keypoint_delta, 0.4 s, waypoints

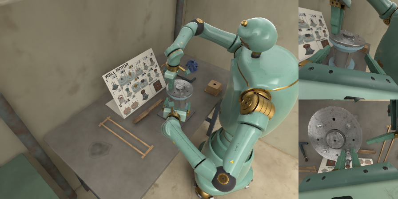R 114 714 825, 0 100 0, -43 0 -90, 17. L 146 753 737, 27 14 95, 96 0 -27, 108. Base. Camera 952, -1 70 71, 100 1 0

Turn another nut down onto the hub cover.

R500500501487501498512501500 L499500500 B500500500
